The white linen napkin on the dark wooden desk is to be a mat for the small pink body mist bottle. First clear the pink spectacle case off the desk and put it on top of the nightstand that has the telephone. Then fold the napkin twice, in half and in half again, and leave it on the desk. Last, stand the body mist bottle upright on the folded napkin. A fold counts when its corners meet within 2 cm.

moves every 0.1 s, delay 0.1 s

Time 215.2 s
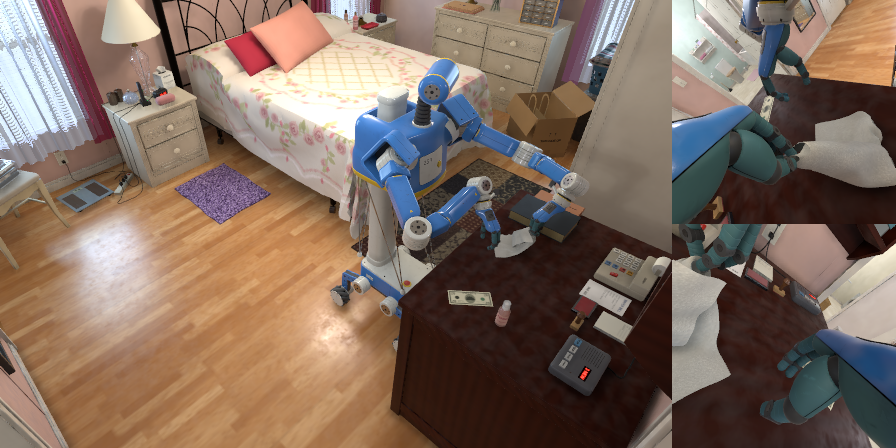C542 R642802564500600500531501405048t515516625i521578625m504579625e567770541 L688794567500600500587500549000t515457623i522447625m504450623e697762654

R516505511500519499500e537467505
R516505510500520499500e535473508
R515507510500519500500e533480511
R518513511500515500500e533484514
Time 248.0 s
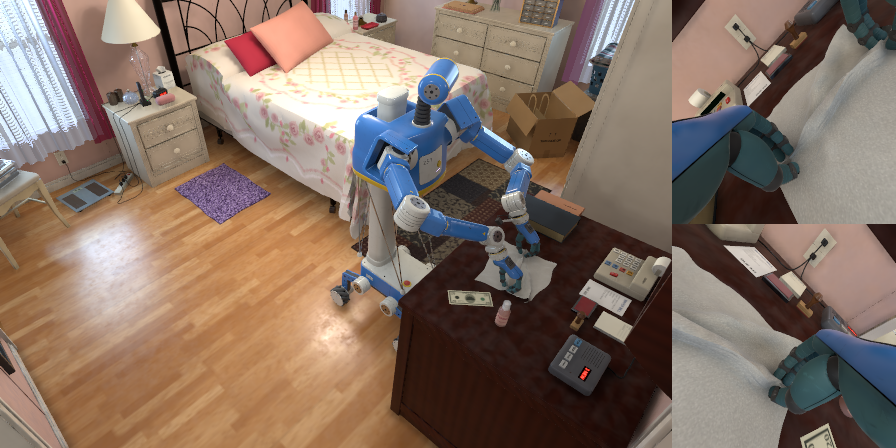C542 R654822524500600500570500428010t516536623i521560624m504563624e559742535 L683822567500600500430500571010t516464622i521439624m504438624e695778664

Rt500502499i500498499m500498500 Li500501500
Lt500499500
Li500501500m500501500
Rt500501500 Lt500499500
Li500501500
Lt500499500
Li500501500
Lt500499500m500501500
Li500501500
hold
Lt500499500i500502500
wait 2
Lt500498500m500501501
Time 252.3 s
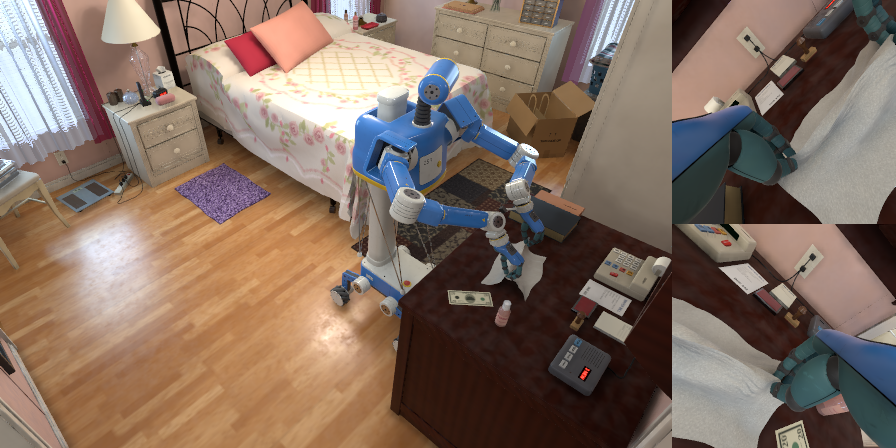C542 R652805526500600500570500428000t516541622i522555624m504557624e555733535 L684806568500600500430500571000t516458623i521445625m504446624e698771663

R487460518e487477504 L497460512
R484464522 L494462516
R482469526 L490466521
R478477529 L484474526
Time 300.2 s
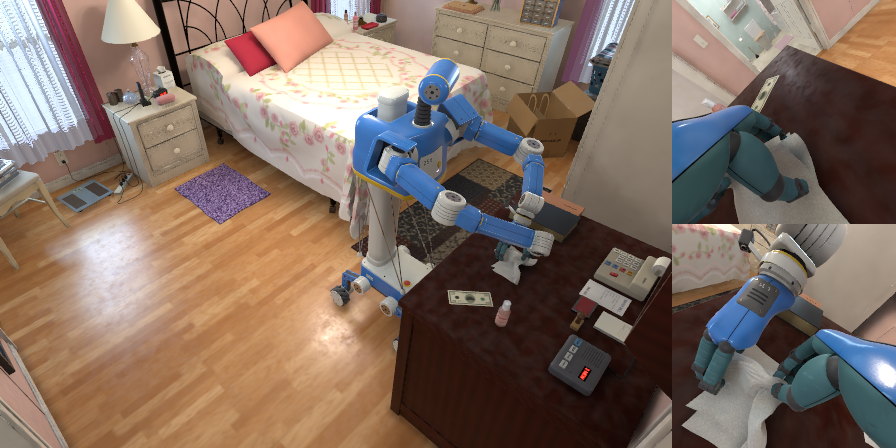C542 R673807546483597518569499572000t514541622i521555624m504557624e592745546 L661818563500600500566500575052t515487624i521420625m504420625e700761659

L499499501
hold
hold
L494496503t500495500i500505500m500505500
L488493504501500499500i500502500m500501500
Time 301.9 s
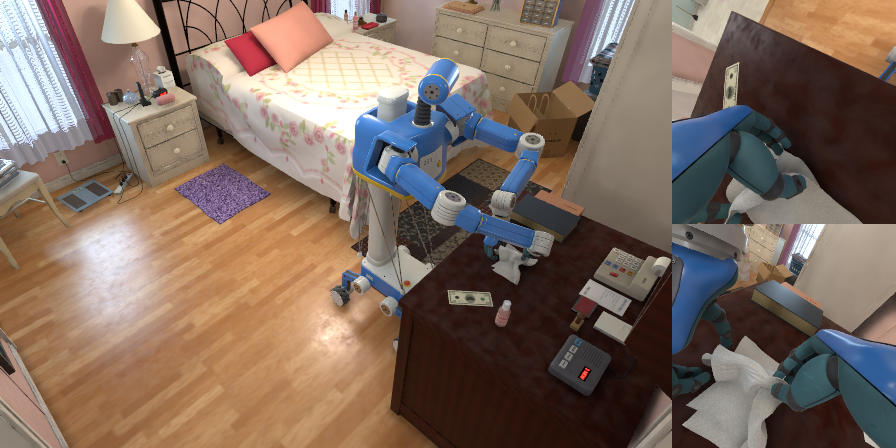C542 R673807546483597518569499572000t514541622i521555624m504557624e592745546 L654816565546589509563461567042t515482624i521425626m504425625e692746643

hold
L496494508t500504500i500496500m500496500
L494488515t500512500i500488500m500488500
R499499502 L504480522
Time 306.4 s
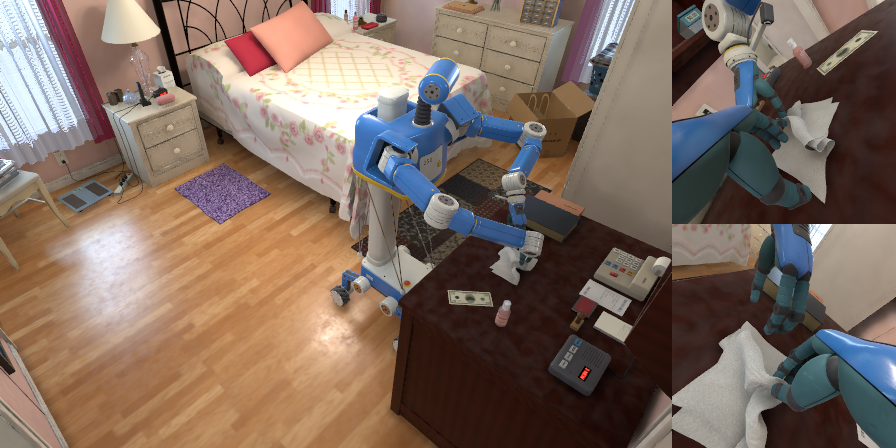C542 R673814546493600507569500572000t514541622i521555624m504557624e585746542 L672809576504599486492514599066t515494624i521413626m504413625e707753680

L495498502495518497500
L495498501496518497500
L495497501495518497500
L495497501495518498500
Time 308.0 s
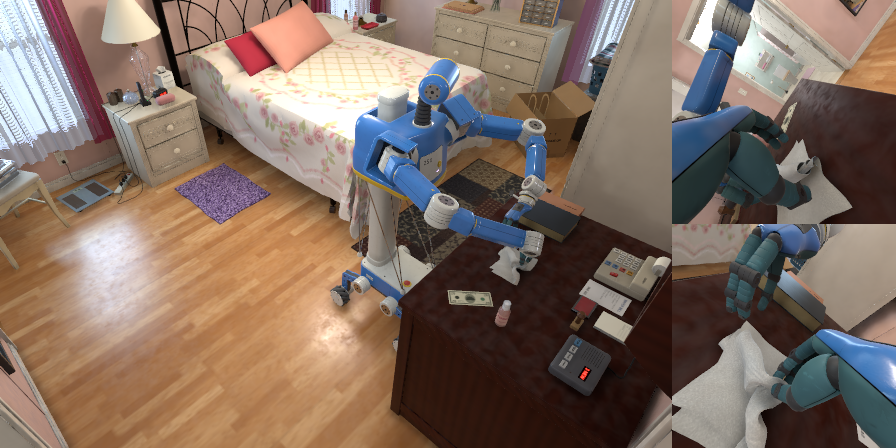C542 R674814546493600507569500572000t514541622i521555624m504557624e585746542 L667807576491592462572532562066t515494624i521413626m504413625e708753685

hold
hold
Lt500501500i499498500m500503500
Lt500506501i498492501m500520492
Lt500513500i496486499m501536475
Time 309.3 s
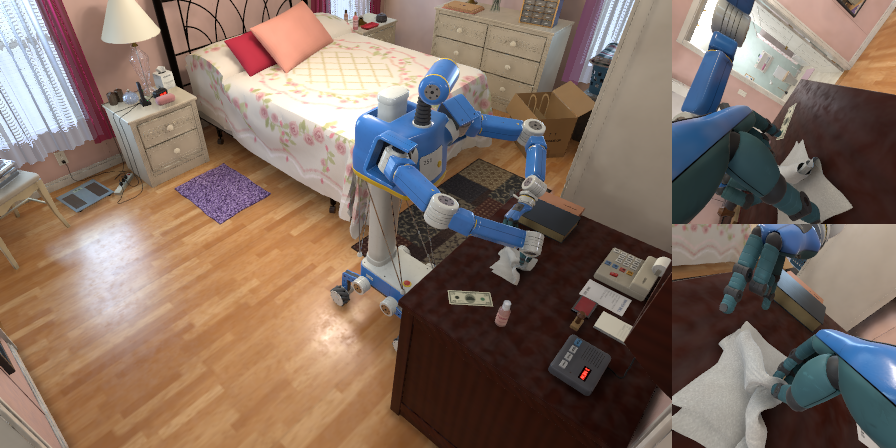C542 R673814546493600507569500572000t514541622i521555624m504557624e585746542 L666807575491592462572532561071t515512623i515395624m506456575e708753685

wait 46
L492497495t500494501i500503501
L485495488501500499500t500482502i500511502
L478494479503499498500i500511501
L475496473505498496500t500486500i500513500
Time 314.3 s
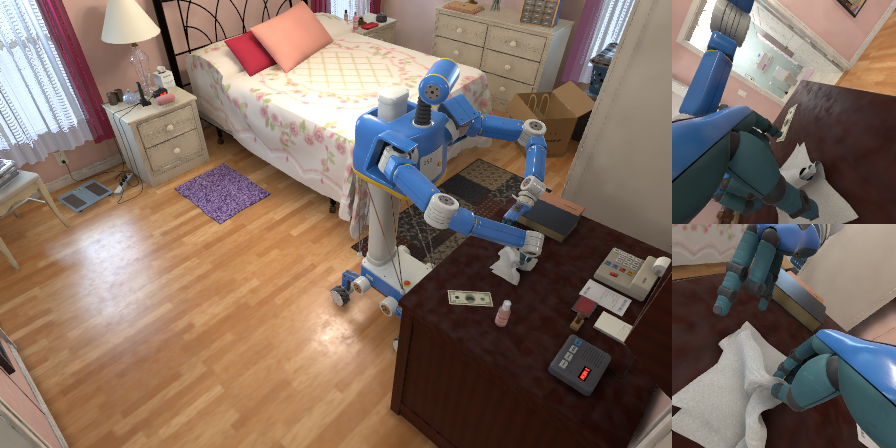C542 R674814547493600507569500572000t514541622i521555624m504557624e585746542 L664806573492592462573532561062t515505624i515399625m506456574e708752682

L477499475509498493500t500489500i500510500e490468453
L483501480513497490500t500487500i500512500
L487502482514497488500t500486500i500512500
L489505482515496487500t500489500i499511500
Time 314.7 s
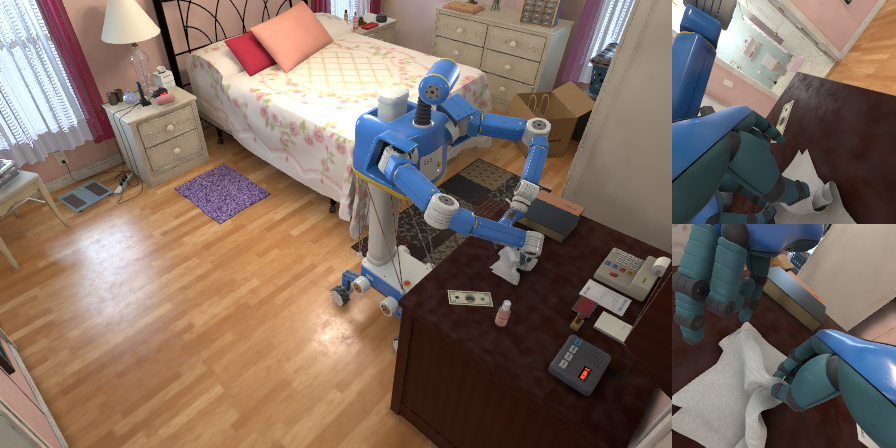C542 R674814546493600507569500572000t514541622i521555624m504557624e585746542 L656806564501596474573517566037t515488625i515415626m506456574e704740664

L489506482515496487500t500491500i499512500
L490507482515496488500t500492500i500512500
L491509484514496489500t501499499i501504499
L492511487512497490500t501492498i501509498m500500498
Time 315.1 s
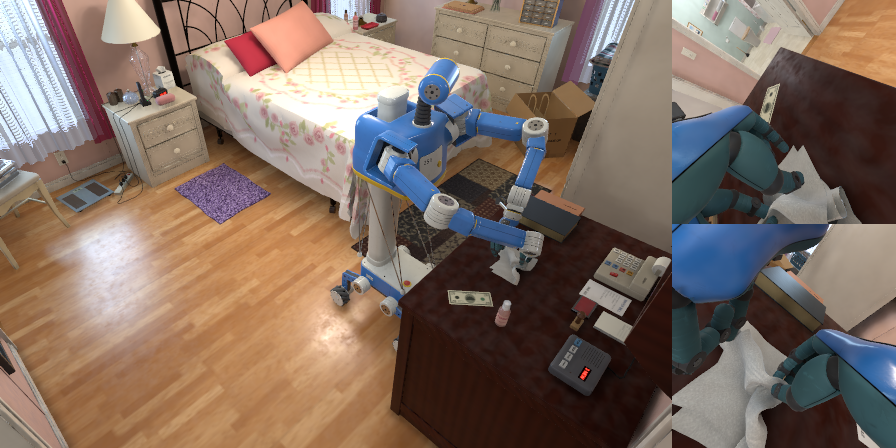C542 R673814546493600507569500572000t514541622i521555624m504557624e585746542 L653809557519598495570490571017t515475625i515429626m506456574e693731645

L494514492507499493500t500499500i500503500m500500499
L497516497t500493499i500508499m500500498e489507487
L500511501t501490497i502511497m500500497
Lt500499500i500501500m500500501
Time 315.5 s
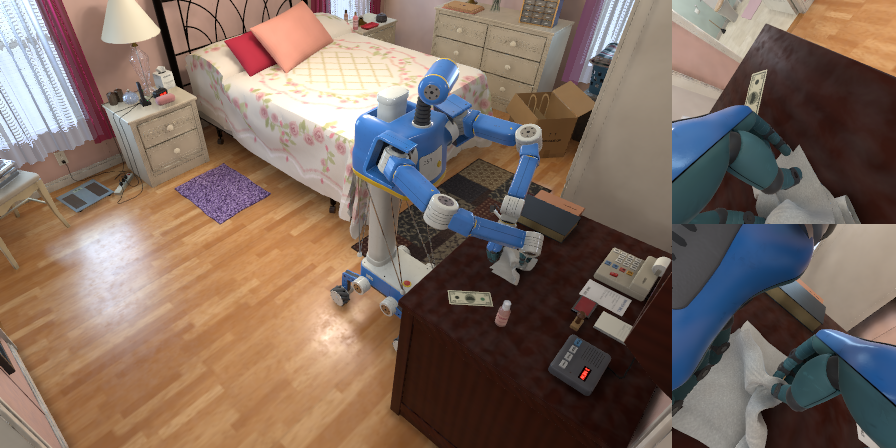C542 R673814546493600507569499572000t514541622i521555624m504557624e585746542 L650815553528596507566475570010t515471624i515436625m506456573e685732635

Lt500505502i499495502
Lt499507502
hold
L499500501m500500501
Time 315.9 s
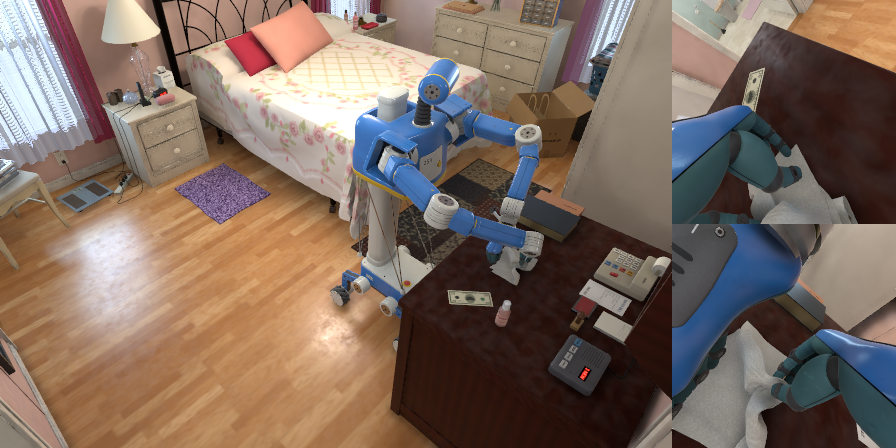C542 R673814546493600507569499572000t514541622i521555624m504557624e585746542 L651817553528596507566475570008t515470624i516437625m506457573e685732635

L498504500
L498507500
L498508501
L498507501
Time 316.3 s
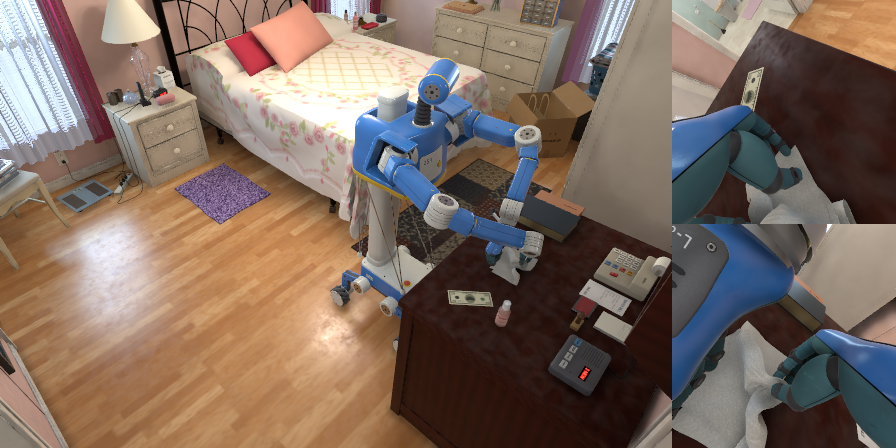C542 R673814546493600507569499572000t514541622i521555624m504557624e585746542 L650818553528596507566475571011t515472624i515435626m506457574e684734635

L499505501
L499503501
L500501502
L500501501
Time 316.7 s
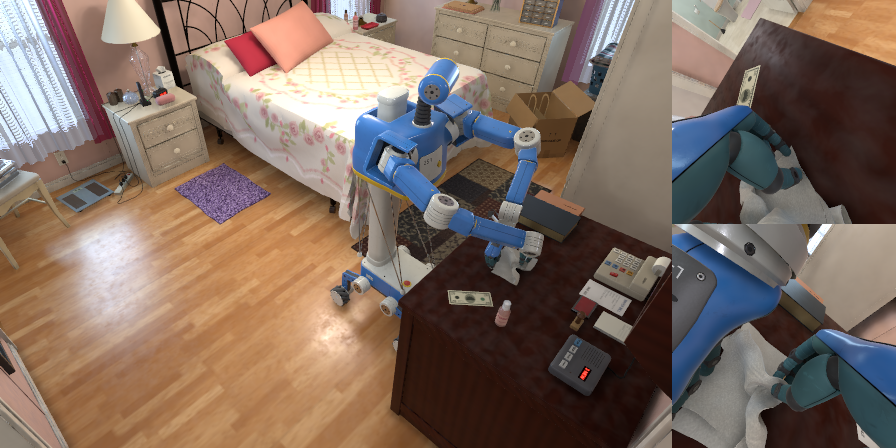C542 R673814546493600507569499572000t514541622i521555624m504557624e585746542 L650821553528596507566475571010t515472624i515436625m506457574e684735634

L499501500
L498501498i500498500
L497500496
L496500495i499496500
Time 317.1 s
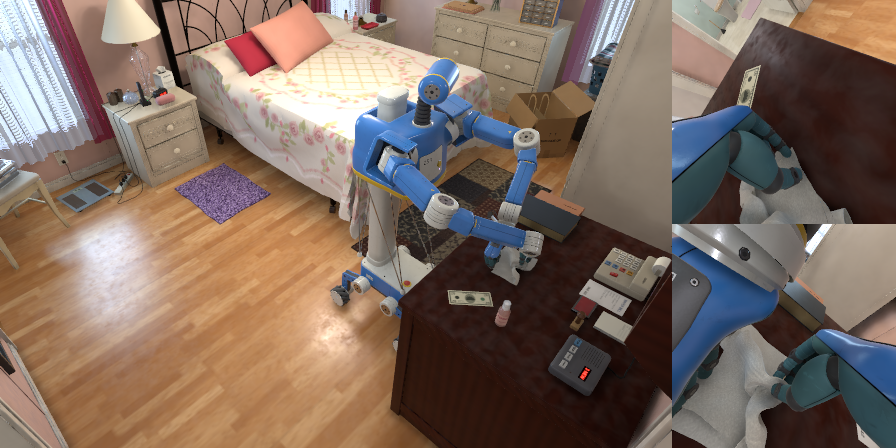C542 R673814546493600507569499572000t514541622i521555624m504557624e585746542 L649821552528596507566475571009t515472624i516438625m506457574e684736633

L495500495i499495501
L496499496i499495501
L498499498i499494501
L499499499i499494501
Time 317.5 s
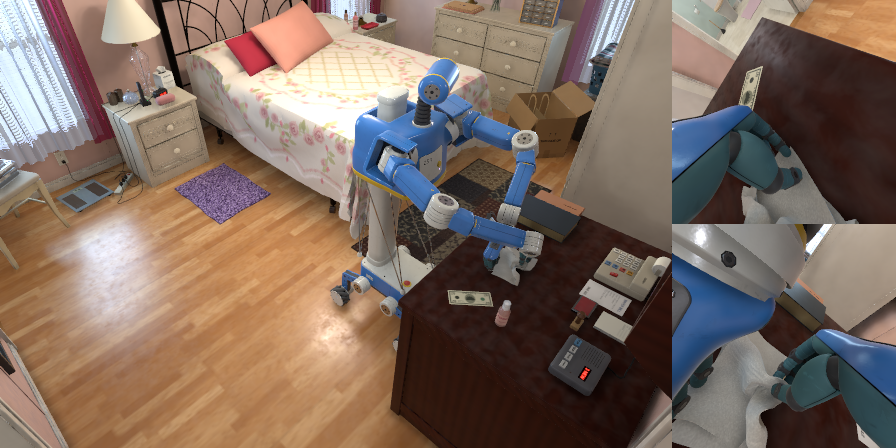C542 R673814546493600507569499572000t514541622i521555624m504557624e585746542 L648821550528596507566475570010t515472624i515436625m506456575e682737632

hold
L499497501i499495501
L499493502i499495501
L498487504
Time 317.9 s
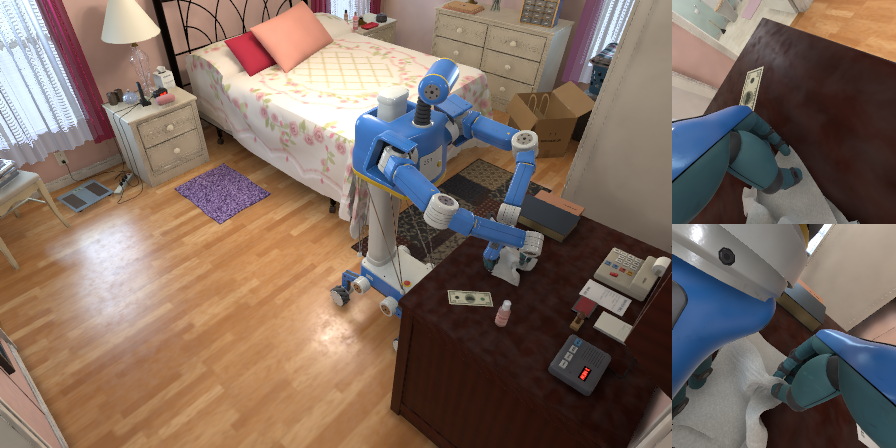C542 R673814546493600507569499572000t514541622i521555624m504557624e585746542 L648821549528596507567475570012t515472624i515433625m506456575e681737631

L498480508i500501500
L499475514i501503500e508480511
L502473522e512477516
L506476525e514479519
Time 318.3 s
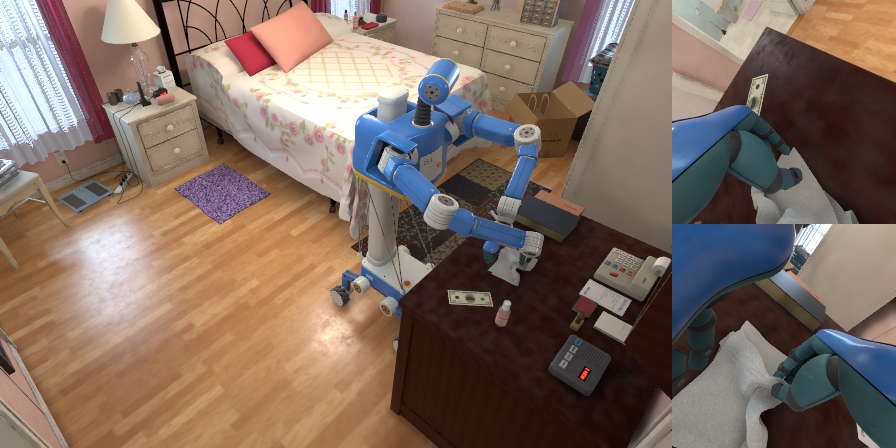C542 R673814546493600507569499572000t514541622i521555624m504557624e585746542 L647813553528596507566475571012t515472624i515433626m506457574e683731634

L510483525e515486520
L509490520e511492515
hold
hold
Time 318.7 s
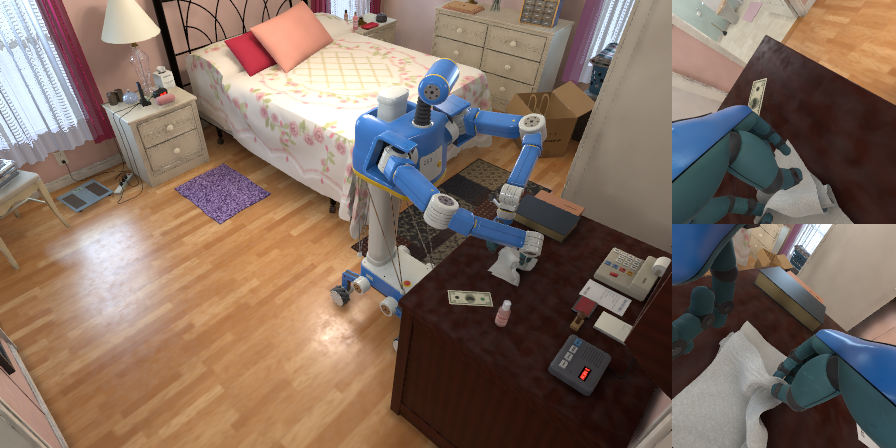C542 R673814546493600507569499572000t514541622i521555624m504557624e585746542 L651807562528596506567476571012t515472624i516434626m506457574e689724642

hold
hold
hold
L500499501499497501500
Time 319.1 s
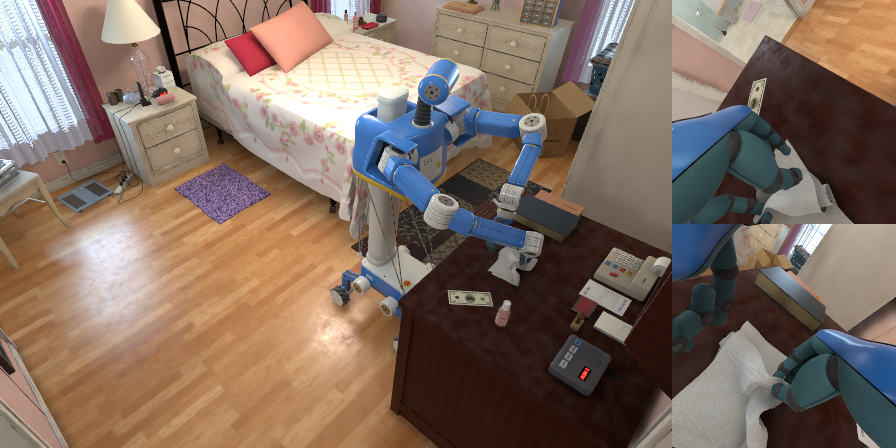C542 R673814546493600507569499572000t514541622i521555624m504557624e585746542 L650807561528596507567475570012t515472624i516434626m506457574e689724642

R500498501500500501500 L500499500498493502500
L499499499497489504500
R499498501501500501500 L498500498496486505500
R499499502 L498501497496484505500
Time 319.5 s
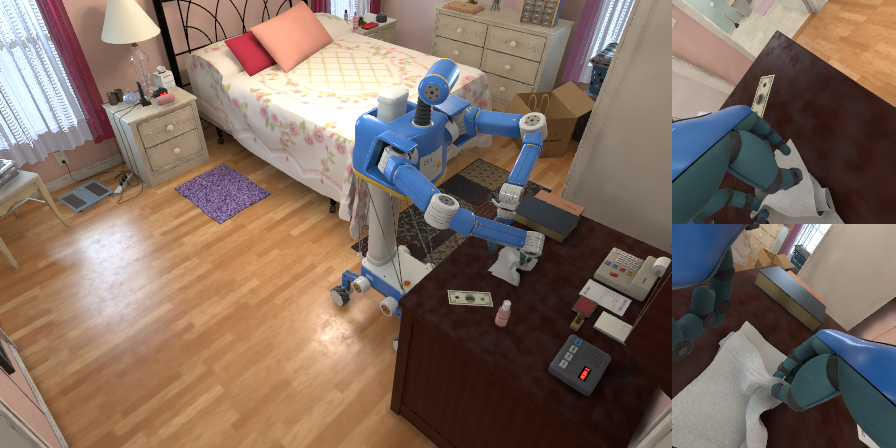C542 R673813546492599507569500572000t514541622i521555624m504557624e586746543 L650807561525597507561479577012t515472624i516434626m506457574e689723643

L498501497496483505500
R500499501501500501500 L497500497495483506500e497493499
L498500497495482506500
R500498501501500501500 L498500497495482505500
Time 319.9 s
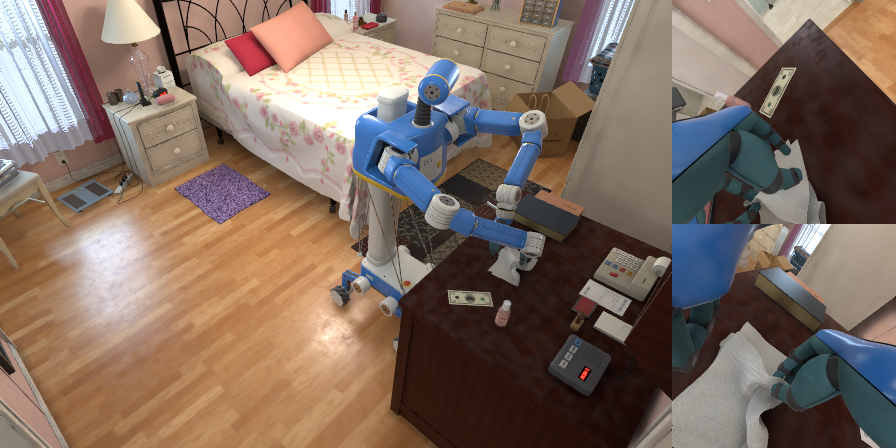C542 R673814546491599509569500572000t514541622i521555624m504557624e586746543 L649808559515599505540489591012t515472624i516434626m506457574e689721643

R499498501501500501500 L498501497495482505500
R500498501501500501500 L498501497495482506500
R500499501501500501500 L498501498496482506500
R500499501502500502500 L498501498496482506500
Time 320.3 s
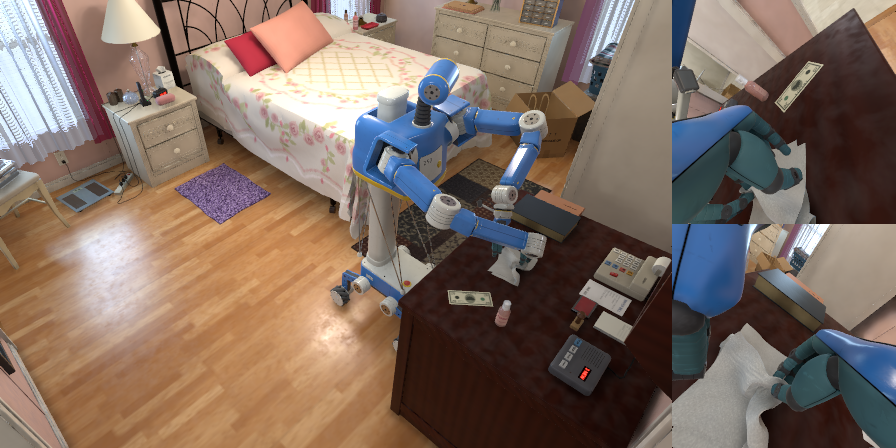C542 R673813546490599511569499572000t514541622i521555624m504557624e587747543 L648809557506600502516497599012t515472624i516434626m506457574e689721643

R499499501502500502500 L498500497495482505500
R500498501502500502500 L498501497495482505500
L498501497495482506500
R500498501502500502500 L497501498495482506500e502514499
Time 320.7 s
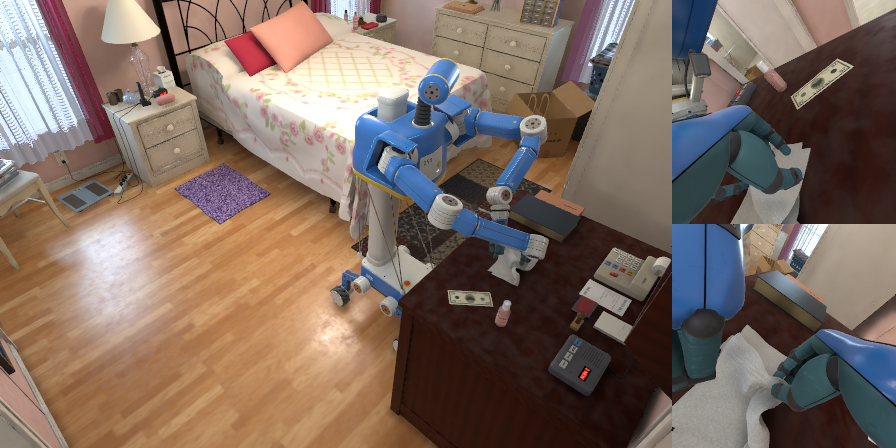C542 R673814546487598513569499572000t514541622i521555624m504557624e589748545 L647810555499600496490504599012t515472624i516434626m506457574e691727643

R500498501502500502500 L498501498495482506500
R500498501502500502500 L498500497495482505500
R499499501501500502500 L499501498495482505500
R499499501501500502500 L499501498495482505500
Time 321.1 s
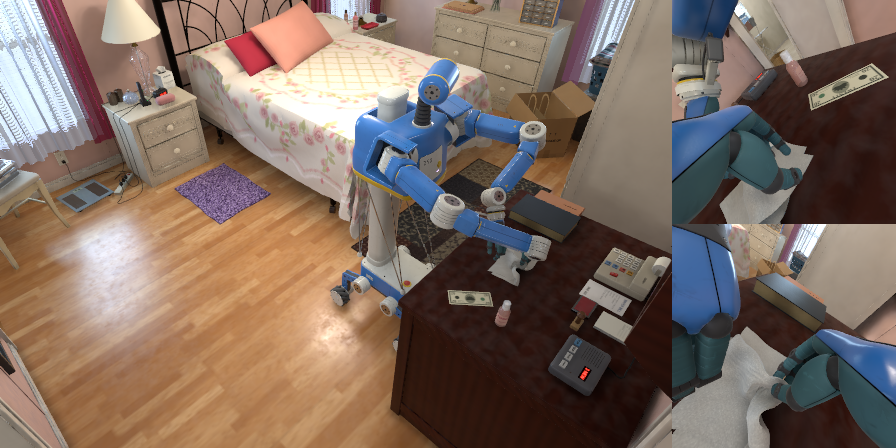C542 R673813546485597516569499572000t514541622i521555624m504557624e592749546 L646811553492599488465509593012t515472624i516434626m506457574e692733643

R500499501502500502500 L499501498495482506500
R500498501 L499501497495483506500e496514494
R499498501501500501500 L500502497495483505500
R499498501501500501500 L500503496495483505500
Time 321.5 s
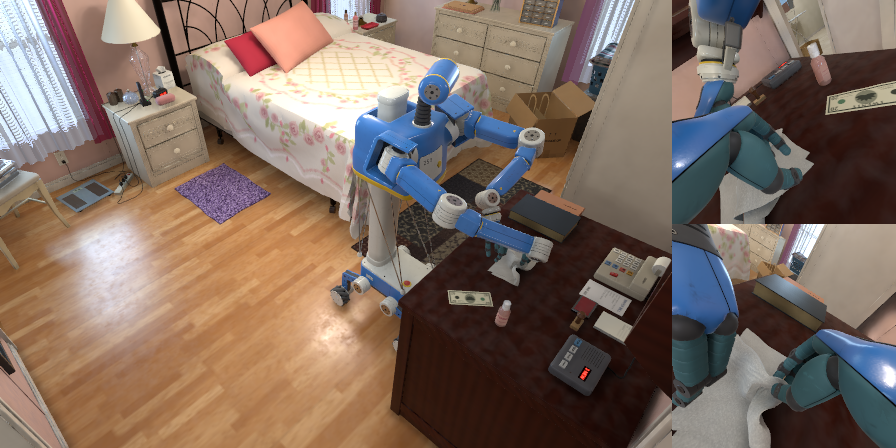C542 R674813546482597518569499572000t514541622i521555624m504557624e594750547 L646812552488597479442511581012t515472624i516434626m506457574e691739641

R499499502501500502500 L500504493495482506500
R500499502501500501500 L503505491496482506500e491516491
R500498501501500501500 L505506489496482505500e490513490
L507506489495482505500e490515491
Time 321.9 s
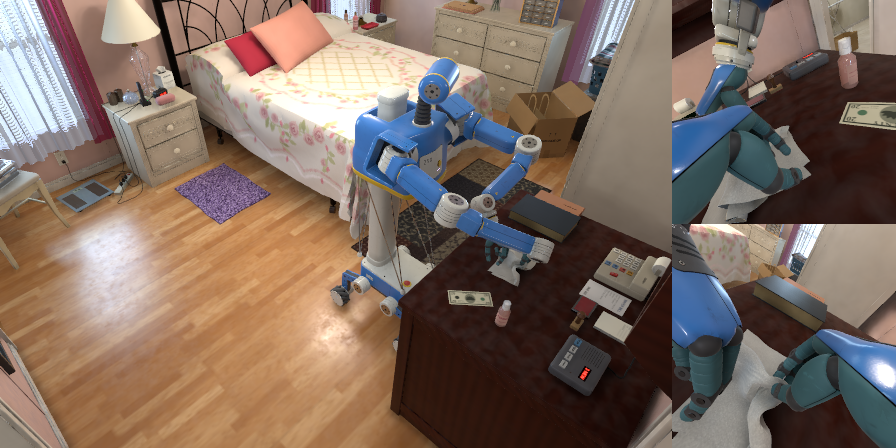C542 R674813546481596520569499572000t514541622i521555624m504557624e596750549 L647814548487594470423509563012t515472624i516434626m506457574e688746638

L508506489495482505500e490515491
R499498501500500501500 L509505490495483505500
R499499501501500501500 L507505491496485505500
L506503493497488504500
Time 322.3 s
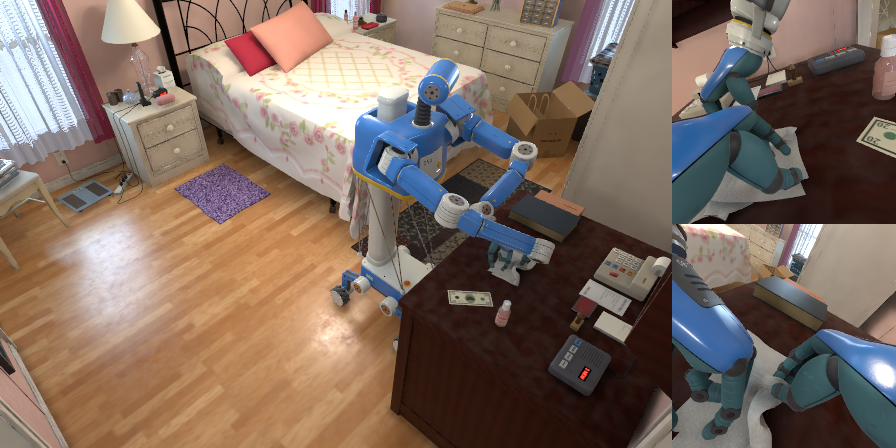C542 R673814546480596520569499572000t514541622i521555624m504557624e596751549 L650817543489592462411507544012t515472624i516434626m506457574e684751635

L503502496498492502500
L501500498
L500499500499499500500
hold
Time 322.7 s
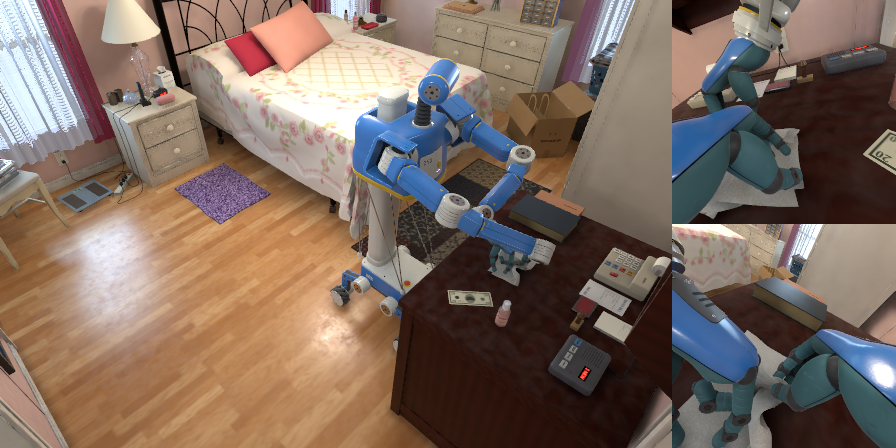C542 R674813546479595521569499572000t514541622i521555624m504557624e597751550 L651818540490590458406505532012t515472624i516434626m506457574e682754633

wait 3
R499498502
R499498503
hold
hold
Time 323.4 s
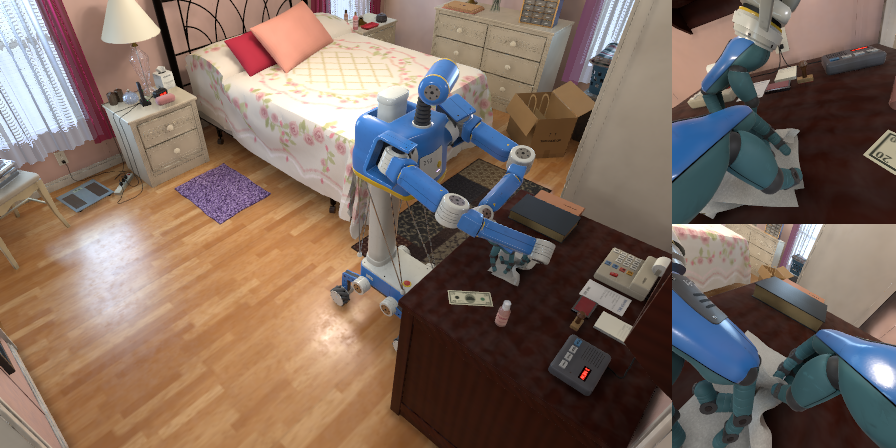C542 R673813546479595521569499572000t514541622i521555624m504557624e597751550 L651818541490590457406505532012t515472624i516434626m506457574e682755633

hold
L502500500500497500500
L504502500500493500500
L504505499500491500500
L504506499500491500500
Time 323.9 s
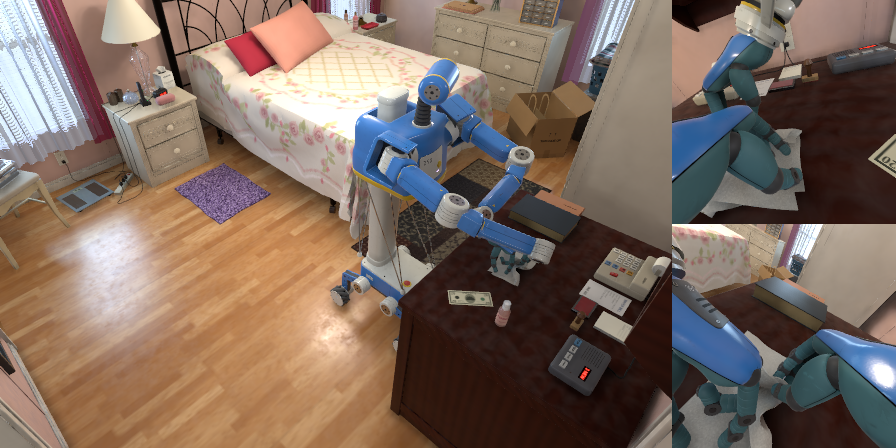C542 R673813546479596521569499572000t514541622i521555624m504557624e597751549 L653819540493590457404505526012t515472624i516434626m506457574e681755632

L503507499500494500500
L502507500
L501505501
hold
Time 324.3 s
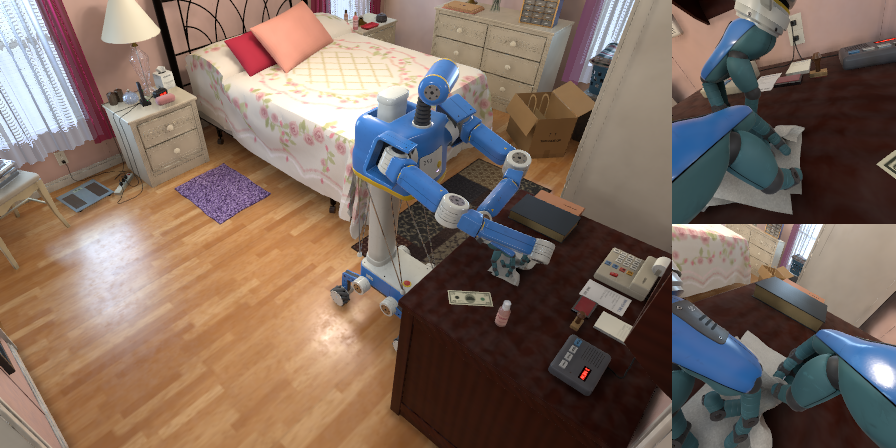C542 R673813546479596521569499572000t514541622i521555624m504557624e597751549 L654822539496590457402505520011t515472624i516434626m506457574e678758631

Li500501500
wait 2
L500501501500501500500t499510501i500492500
L500501501500503500500t498511501
L499501502500506500500t498513501e505497504
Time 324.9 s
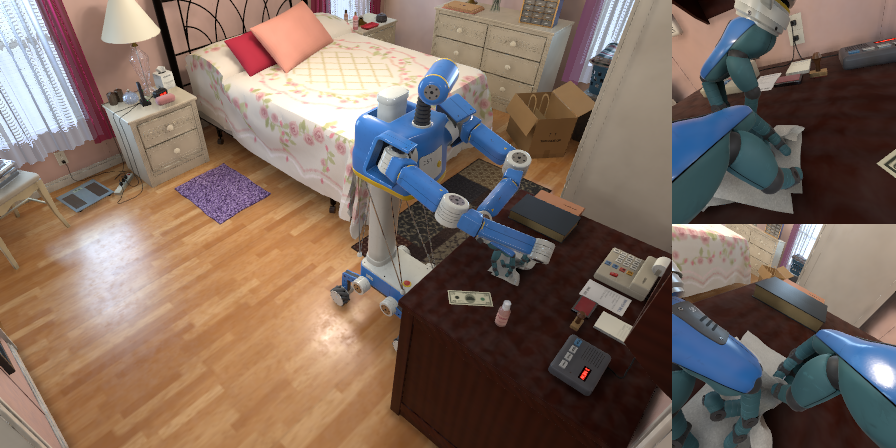C542 R673813546479596521569499572000t514541622i521555624m504557624e597751550 L654822540495590456402505520012t516472624i516433626m506457574e678758631

L498501502500509500500t497512500
L498500503500509499500
L498501503500509499500t497508500
L498501502500507500500
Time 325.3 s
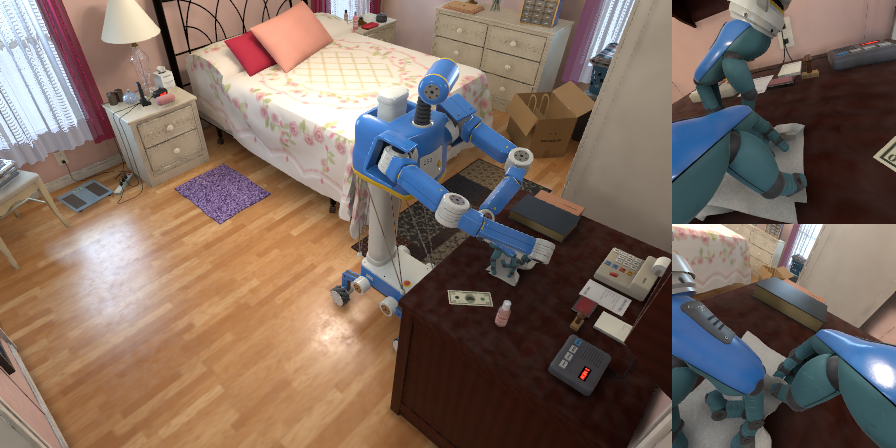C542 R673813546479596521569499572000t514541622i521555624m504557624e597751550 L654822540491590457405505529025t516481624i516426626m506457574e681757633

L499501502500505500500t497504500
hold
Lt496502500
Lt497502500i500503499
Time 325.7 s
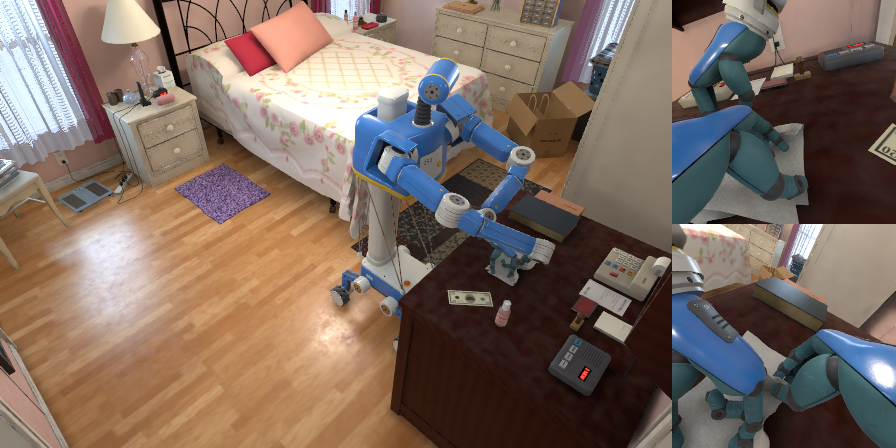C542 R673813546479595521569499572000t514541622i521555624m504557624e597751550 L654822540488590457407505536026t516483624i516426626m506457574e683757634

Lt498494500i500508499m500500499
Lt500489499i501512498m500500497
Lt500484498i501514497
Lt498500500i499493500m500500501
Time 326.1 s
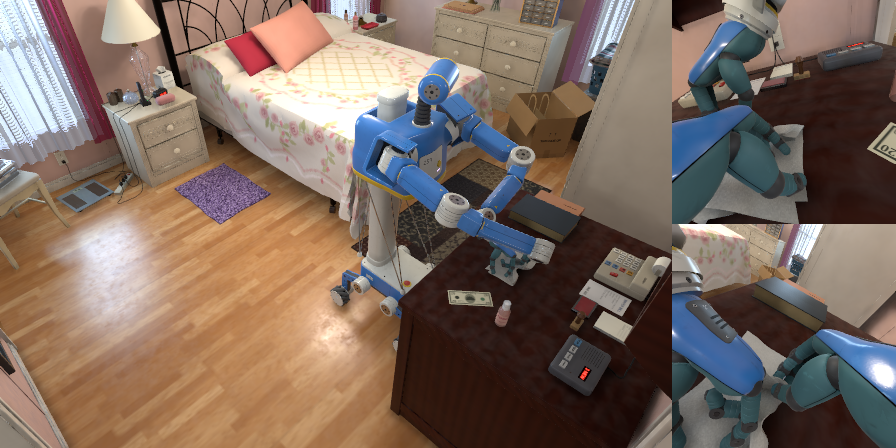C542 R673813546479596521569499572000t514541622i521555624m504557624e597751550 L653822540488590457407505536016t517477624i516436624m506457573e683757634

Li499489502
Lt497510502
Lt497509501
Lt497509501
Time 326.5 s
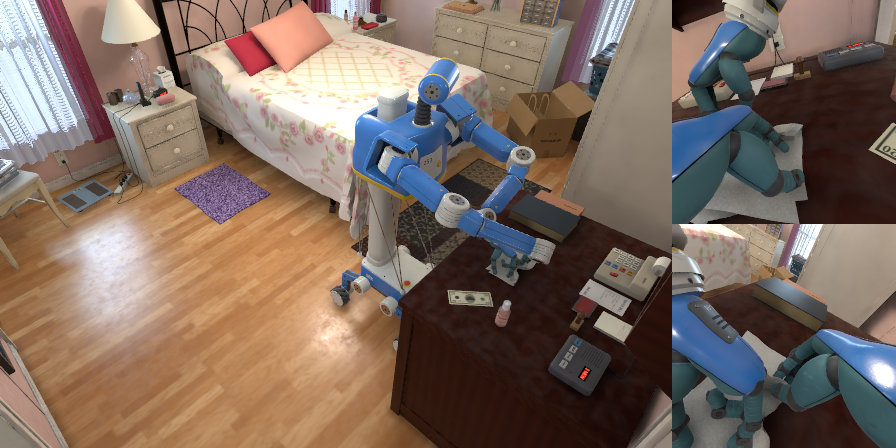C542 R674813546479596521569499572000t514541622i521555624m504557624e597751550 L654822540488590457407505536018t516476624i515428626m506457574e683757635

Lt497509501
hold
L499498501t497508501
L498492502
L498485503500502499500t497505500
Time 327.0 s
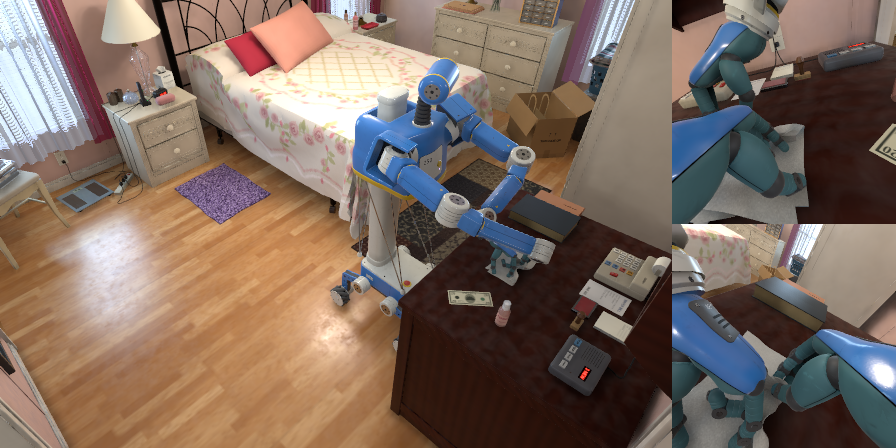C542 R674813546479596521569499572000t514541622i521555624m504557624e597751550 L654822540488590457407505536024t515481625i515427626m506457574e683756635

L498481505500505498500t500498500e507487504
L499483508499509496500t502495499e510484507
L498486512499514494500
L497486515499516494500
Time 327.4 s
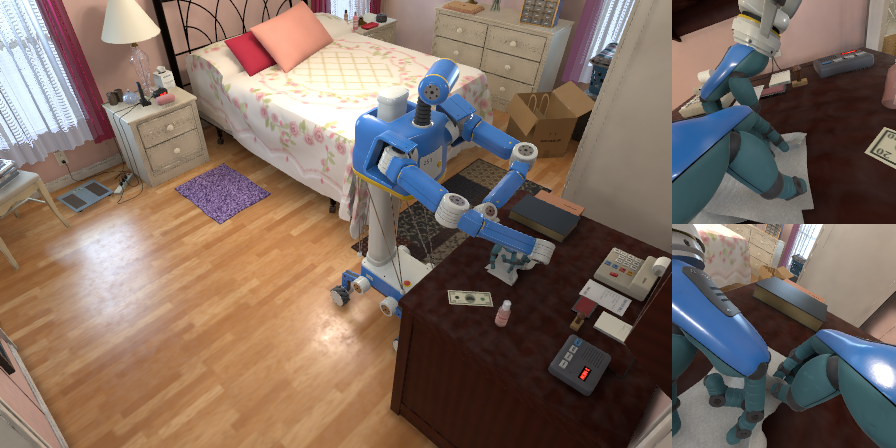C542 R673813546479595521569499572000t514541622i521555624m504557624e597751550 L653817541488590458409506540027t513484625i515427626m506457574e686752636

L497487516499517493500t500499500
L497487516498518493500t500499500
L498488516498518493500e515484518
L499488516499518493500
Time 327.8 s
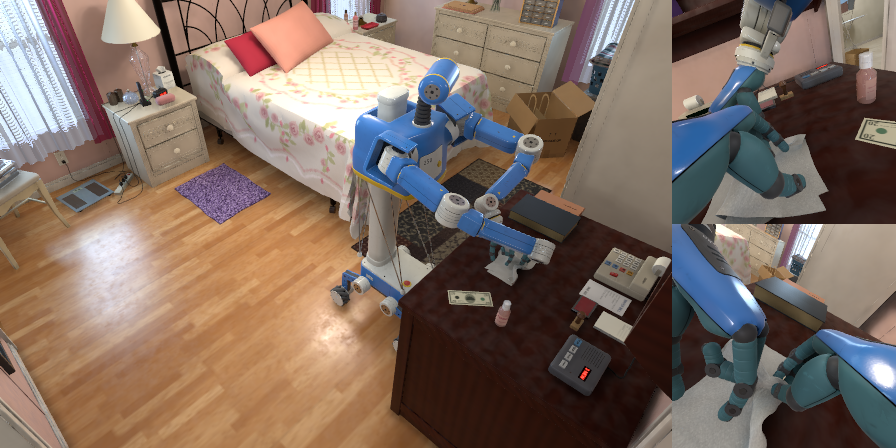C542 R673813546479595521569499572000t514541622i521555624m504557624e597751550 L652811548487590459423517562023t515480624i515427626m506457574e692747643

L500489516499517493500
L501490516499517493500
L502493515499517493500
L503494513499518493500e510488519
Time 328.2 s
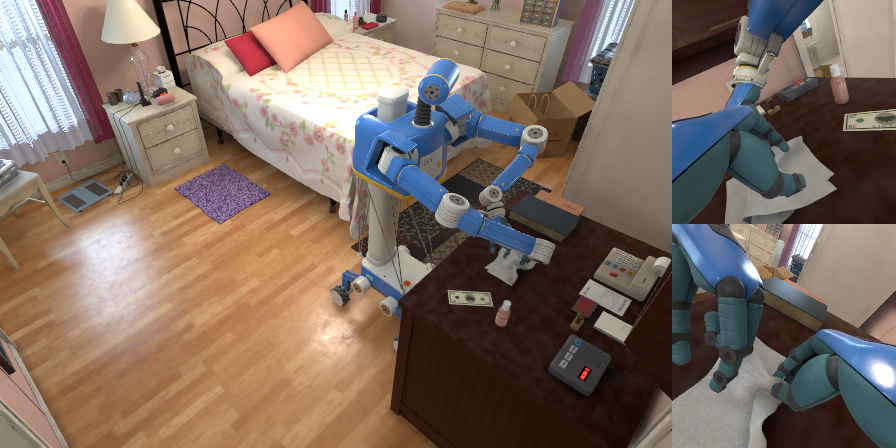C542 R673813546479595521569499572000t514541622i521555624m504557624e597751550 L652807554486591461443525579023t515480624i515427626m506457574e697740650

L503495512498518494500e508486517
L504494512498517494500e508487518
L504495512499517493500
L504496513499518493500
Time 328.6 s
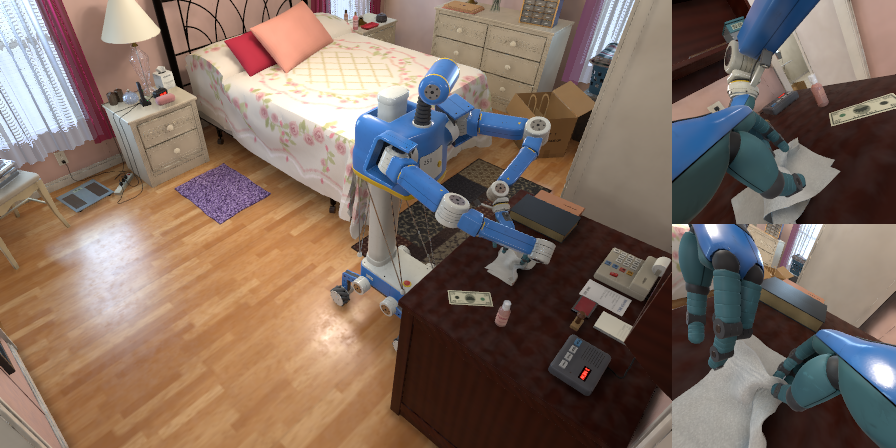C542 R674813546479596521569499572000t514541622i521555624m504557624e597751550 L653805559485592463467531589023t515480624i515427626m506457574e701735658

L505495512499518493500
L506495512498517493500
L506497512499517493500
L506498512499517493500
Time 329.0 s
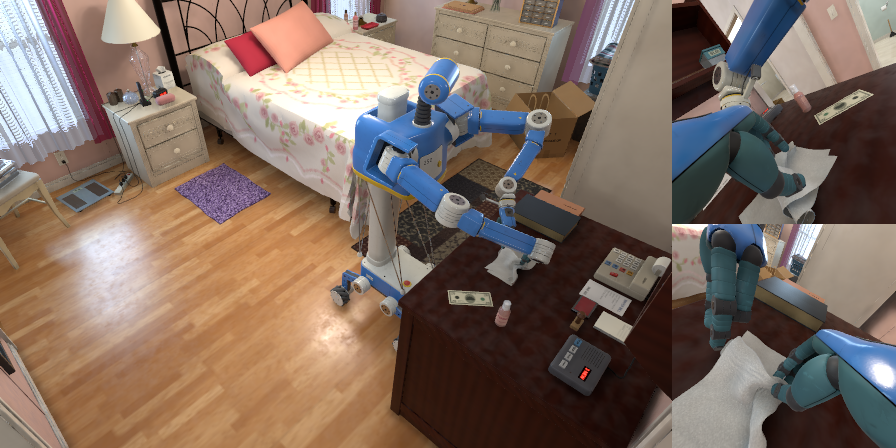C542 R674813546479595521569499572000t514541622i521555624m504557624e597751550 L655804564486592465494535593023t515480624i515427626m506457574e704731665

L506498511499517493500
L506499511499517493500
L507500510499518493500
L507500509498518493500
